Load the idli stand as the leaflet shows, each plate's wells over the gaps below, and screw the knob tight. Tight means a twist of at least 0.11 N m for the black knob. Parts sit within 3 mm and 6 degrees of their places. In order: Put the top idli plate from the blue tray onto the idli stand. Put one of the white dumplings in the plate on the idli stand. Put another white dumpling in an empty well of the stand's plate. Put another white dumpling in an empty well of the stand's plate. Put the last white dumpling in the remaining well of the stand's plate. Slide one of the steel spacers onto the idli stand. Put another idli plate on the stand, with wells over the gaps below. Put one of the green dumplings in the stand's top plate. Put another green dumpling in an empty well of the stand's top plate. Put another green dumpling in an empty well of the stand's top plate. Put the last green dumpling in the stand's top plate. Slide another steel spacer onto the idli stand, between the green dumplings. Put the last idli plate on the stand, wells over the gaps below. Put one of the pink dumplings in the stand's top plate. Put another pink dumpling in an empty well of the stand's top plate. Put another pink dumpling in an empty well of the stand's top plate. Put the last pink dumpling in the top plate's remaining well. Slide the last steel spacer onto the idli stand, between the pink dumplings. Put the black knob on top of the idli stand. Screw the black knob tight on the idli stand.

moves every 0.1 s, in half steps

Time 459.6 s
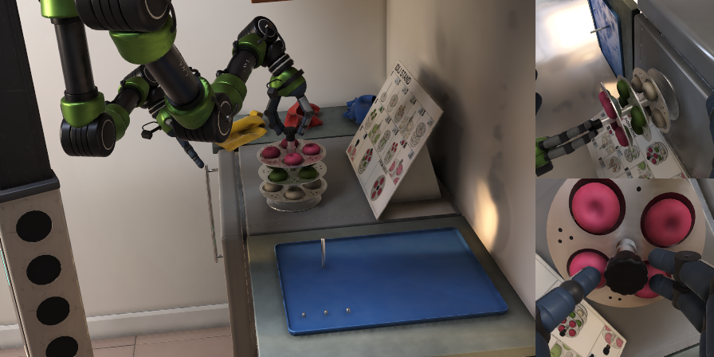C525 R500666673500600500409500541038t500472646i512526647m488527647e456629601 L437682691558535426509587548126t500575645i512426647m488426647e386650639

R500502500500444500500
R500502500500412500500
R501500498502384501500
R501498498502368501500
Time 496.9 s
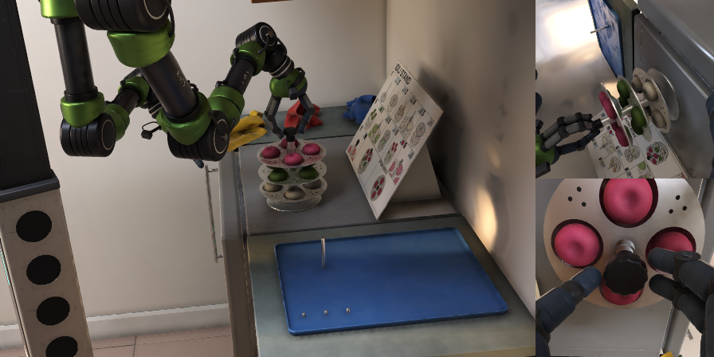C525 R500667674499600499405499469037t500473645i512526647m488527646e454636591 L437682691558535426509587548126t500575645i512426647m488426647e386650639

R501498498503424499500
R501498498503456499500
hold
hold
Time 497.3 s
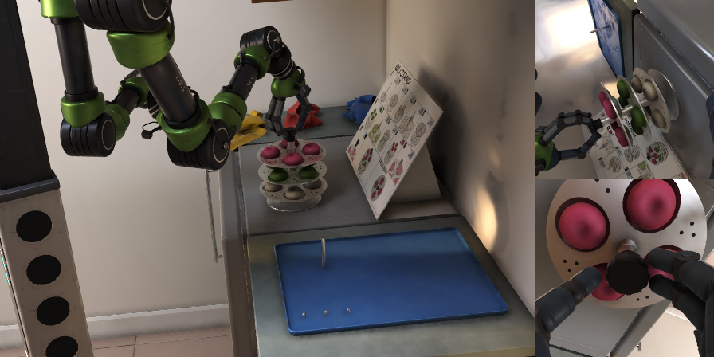C525 R500666674500600499420500440037t500473645i512526647m488527646e454638588 L437682691558535426509587548126t500575645i512426647m488426647e386650639

hold
hold
Rt500501500i500498500m500499500
Rt500505500i500494500m500496500
hold
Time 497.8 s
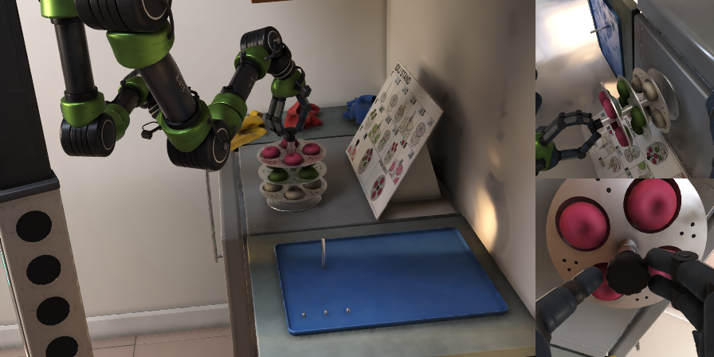C525 R500666674500600500421500439032t500475645i512524647m488525646e454638587 L437682691558535426509587548126t500575645i512426647m488426647e386650639

Rt500505500i500494500m500496500
Rt500505500i500499499m500496500
Rt500505500m500496500
Rt500501500i500497499m500500501
R499498497500506500500t500503499i500494499m500498499
R498498496500512500500t500505497i500492498m500495498
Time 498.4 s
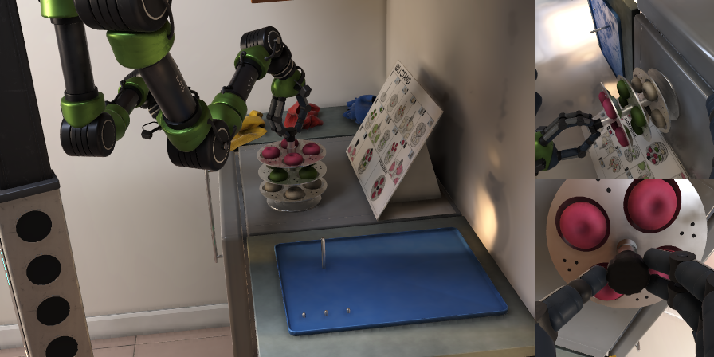C525 R500666674500600500420500440027t500478646i512523647m488523647e455638588 L437682691558535426509587548126t500575645i512426647m488426647e386650639

R498500496500520500500t500506498
R499500497500524500500
R499500497500526500500
R499500497500526500500
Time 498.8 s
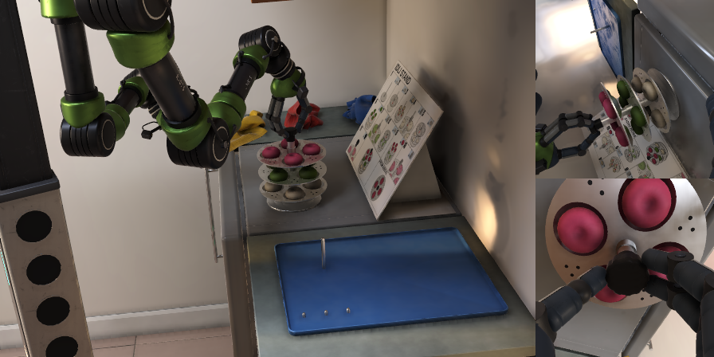C525 R500666674500600500414499449026t500479645i512521647m488522646e454637589 L437682691558535426509587548126t500575645i512426647m488426647e386650639

R499498497501526498500
R499498497501526498500
R499498497500526500500
R501498498500526500500
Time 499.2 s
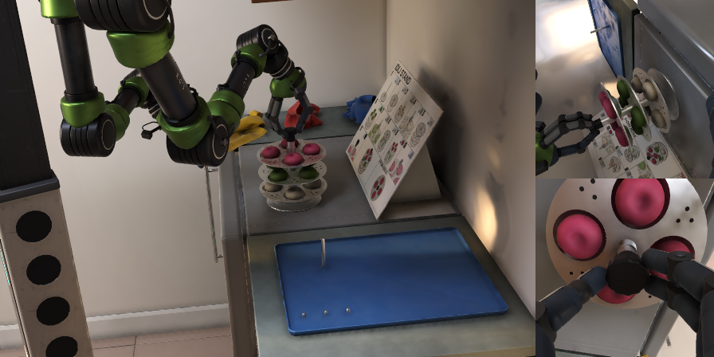C525 R500666674500600500408500461026t500479645i512521647m488522646e454637590 L437682691558535426509587548126t500575645i512426647m488426647e386650639

R501498498500520500500
hold
Rt500507498i500493499m500495499
Rt500508498i500492499m500494499
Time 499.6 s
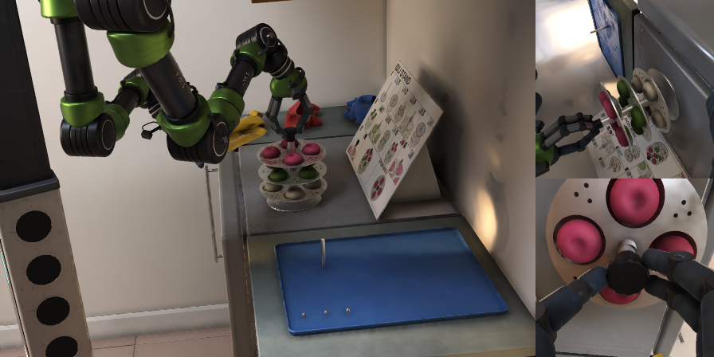C525 R500666674500600500405500469026t500479645i512522647m488522646e454636591 L437682691558535426509587548126t500575645i512426647m488426647e386650639

Ri500492498
Ri500491498
Rt500508497m500493498
R499500497500506500500
R499500497500514500500
R498500496500522500500
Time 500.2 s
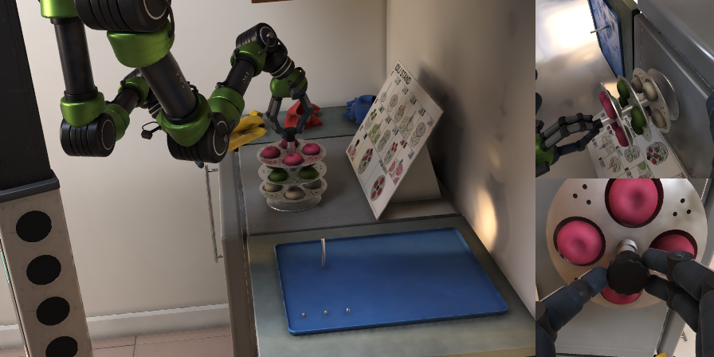C525 R500666674500600500404500473025t500480645i512522647m488522646e454636591 L437682691558535426509587548126t500575645i512426647m488426647e386650639

R498500496500526500500
R498500496500526500500
R498500496500526500500
R498500496500526500500
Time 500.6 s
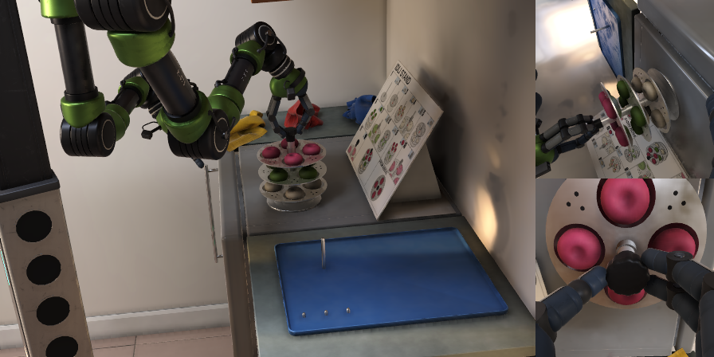C525 R500666674500600500401499487025t500479645i512521647m488521646e454635593 L437682691558535426509587548126t500575645i512426647m488426647e386650639

R498500496500528500500
R498500496500528500500
R498500496500528500500
R498500496500522500500
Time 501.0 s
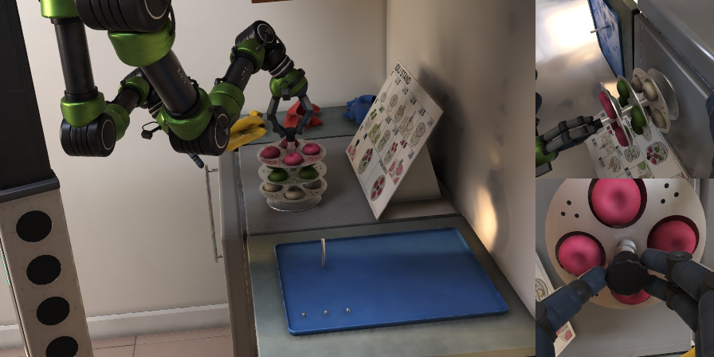C525 R500666674499600500400499502025t500479645i512521647m488521646e455634595 L437682691558535426509587548126t500575645i512426647m488426647e386650639

hold
hold
hold
hold
R499500497501508498500
